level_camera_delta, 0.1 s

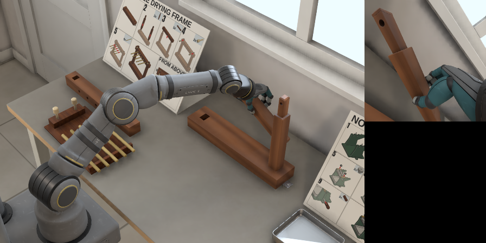R 213 1151 1347, 14 99 6, 80 -15 58, 29, tips 13 15 105, 17 56 105, 3 57 105. Base. Camera 1280, -1 67 75, 100 2 0

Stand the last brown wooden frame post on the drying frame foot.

R481477507514499513485t501520495i500487496m500493498 B500500500
